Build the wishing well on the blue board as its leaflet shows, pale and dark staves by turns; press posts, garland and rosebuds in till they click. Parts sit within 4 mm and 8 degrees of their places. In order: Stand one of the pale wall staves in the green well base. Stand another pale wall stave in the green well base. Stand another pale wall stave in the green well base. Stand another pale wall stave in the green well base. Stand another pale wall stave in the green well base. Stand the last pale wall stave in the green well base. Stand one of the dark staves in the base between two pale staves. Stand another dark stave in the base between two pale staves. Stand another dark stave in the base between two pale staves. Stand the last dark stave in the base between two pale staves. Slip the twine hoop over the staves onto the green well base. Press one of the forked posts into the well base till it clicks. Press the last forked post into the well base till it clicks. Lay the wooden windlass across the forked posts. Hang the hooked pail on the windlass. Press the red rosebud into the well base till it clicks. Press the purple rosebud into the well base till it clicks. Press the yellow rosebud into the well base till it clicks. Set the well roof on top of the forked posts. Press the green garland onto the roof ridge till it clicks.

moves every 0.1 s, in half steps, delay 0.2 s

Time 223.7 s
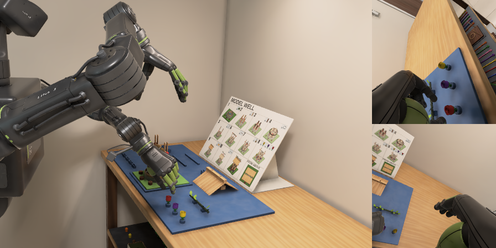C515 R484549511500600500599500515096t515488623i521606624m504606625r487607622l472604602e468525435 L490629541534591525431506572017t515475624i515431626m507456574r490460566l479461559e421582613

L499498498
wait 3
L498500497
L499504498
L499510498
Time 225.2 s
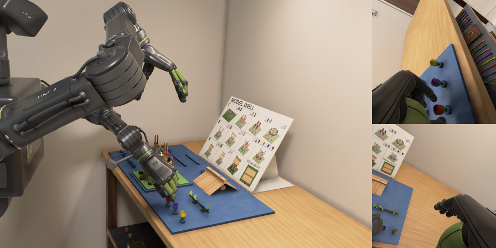C515 R484549511500600500599500515096t515488623i521606624m504606625r487607622l472604602e468525434 L490636542534591525431506572017t515475624i515431626m507456574r490460566l479461559e420586613

hold
L498498497
hold
Lt500496500i500505500
hold
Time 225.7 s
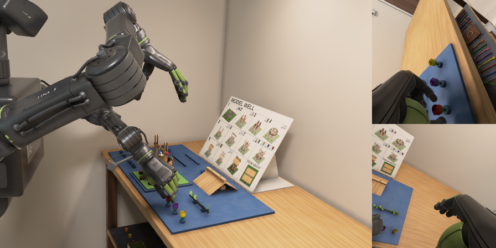C515 R484549511500600500599500515096t515488623i521606624m504606625r487607622l472604602e468525434 L490636541534591525431506572017t515475624i515431626m507456574r490460566l479461559e420586612

Lt500496500i500506500
Lt499497500i500506500
Lt499497500i500506500
Lt500497500i501506500
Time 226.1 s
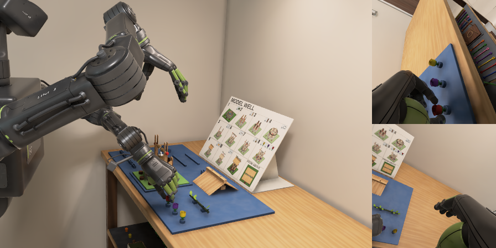C515 R484549511500600500599500515096t515488623i521606624m504606625r487607622l472604602e468525434 L490636541534591525431506572010t515471624i515436626m507456574r490460566l479461559e420586612

Lt500499500i500503499
Lt501497499i501505498r500500499
L499498498t501495499i501506498m500500497r500500497l500500498
Lt501493498
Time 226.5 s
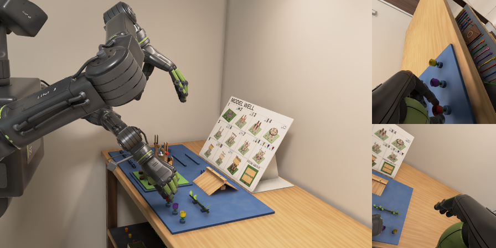C515 R484549511500600500599500515096t515488623i521606624m504606625r487607622l472604602e468525434 L490636541534591525431506572007t515470624i516441626m507456574r490460566l479461559e420586612

Lm500500497r500500497l501500497
Lm500500497r500500497
Lt500495499i501506498m500500497l501499498
hold
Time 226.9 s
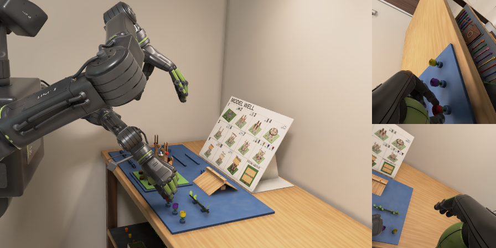C515 R484549511500600500599500515096t515488623i521606624m504606625r487607622l472604602e468525434 L490636541534591525431506572006t515469624i516441626m507456571r490460563l479461557e420586612

L499494498m500500497r500499498l500499498
L499488498
L499484498
L499480498
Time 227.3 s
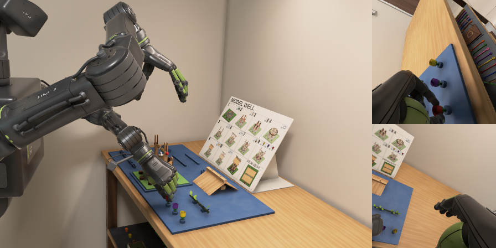C515 R484549511500600500599500515096t515488623i521606624m504606625r487607622l472604602e468525434 L490636541534591525431506572006t515470624i516442625m507456567r490459560l479460554e420586612

L499478498
L498478497
L498478497
L497480499
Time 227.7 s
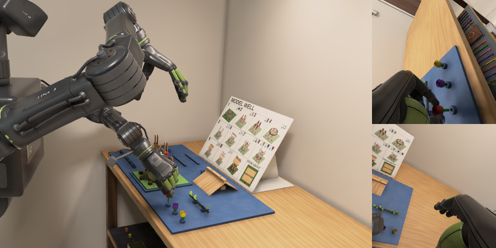C515 R484549511500600500599500515096t515488623i521606624m504606625r487607622l472604602e468525434 L490632542534591525431506572006t515470624i516442625m507456566r490459559l479460554e420584613

L497484499
L499488498
hold
hold
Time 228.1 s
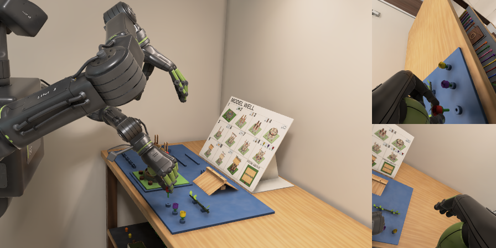C515 R484549511500600500599500515096t515488623i521606624m504606625r487607622l472604602e468525434 L490628542534591525431506572006t515470624i516442625m507456566r490459559l479460554e421583613

hold
L495496503
L491496508
L486496516
L481496522
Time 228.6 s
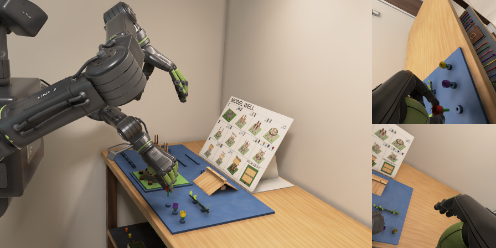C515 R484549511500600500599500515096t515488623i521606624m504606625r487607622l472604602e468525434 L490628542534591525431506572006t515470624i516442625m507456566r490459559l479460554e420582614

L473496532
L468496539
L462494548
L458494553e433468529
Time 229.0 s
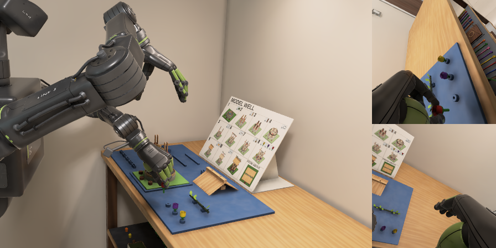C515 R484549511500600500599500515096t515488623i521606624m504606625r487607622l472604602e468525434 L486627547534591525431506572006t515470624i516442625m507456566r490459559l479460554e414581617

L458494556503500501500
L459494555
L459496555
L461496558
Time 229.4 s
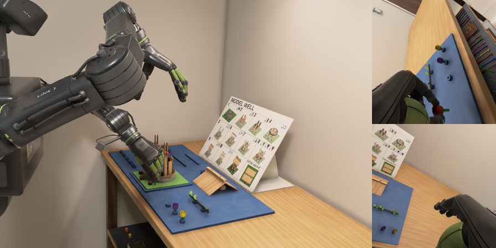C515 R484548511500600500599500515096t515488623i521606624m504606625r487607622l472604602e468524434 L478626559534590526431506572006t515470624i516442625m507456566r490459559l479460554e400574624

L466496558t501494499i501504499r500499499
L472496556
L477498553
L481498548
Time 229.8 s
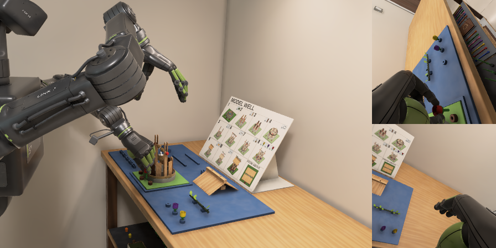C515 R484549511500600500599500515096t515488623i521606624m504606625r487607622l472604602e468524434 L469626574534590526431505572006t515470624i516441625m507456566r490459559l479460554e383568627

L483500540
L486502533
L489508524
L494512516
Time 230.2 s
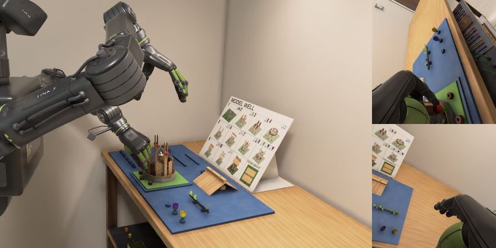C515 R484549511500600500599500515096t515488623i521606624m504606625r487607622l472604602e468525434 L465626584534590526431505572006t515469624i516441626m507456566r490458559l479460554e373563627

L497512507
L497508499
hold
hold
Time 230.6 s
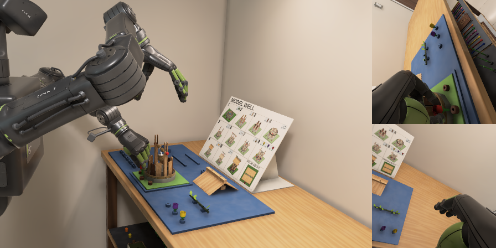C515 R484549511500600500599500515096t515488623i521606624m504606625r487607622l472604602e468525434 L464629587534590526431505572006t515469624i516441626m507456566r490458559l479460554e370561627

L498498497
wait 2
L498500497
L498504497
L498506497
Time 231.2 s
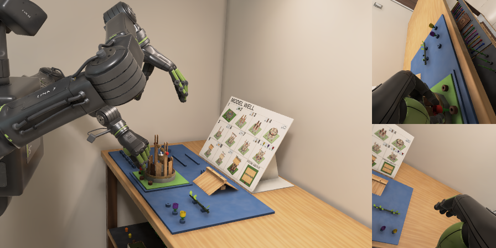C515 R484549511500600500599500515096t515488623i521606624m504606625r487607622l472604602e468525434 L464629587534590526431505572006t515469624i516441626m507456566r490458559l479460554e370562627

L498506497
L498506497
L497504499
L497504499
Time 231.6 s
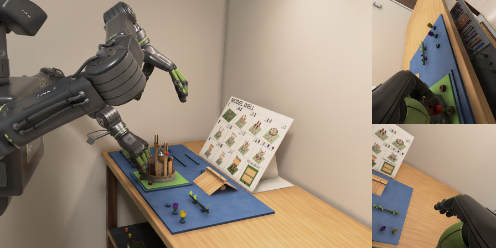C515 R484549511500600500599500515096t515488623i521606624m504606625r487607622l472604602e468525434 L464631587534590526431505572006t515469624i516441626m507456566r490458559l479460554e371562627

L499502498
hold
hold
L498498497
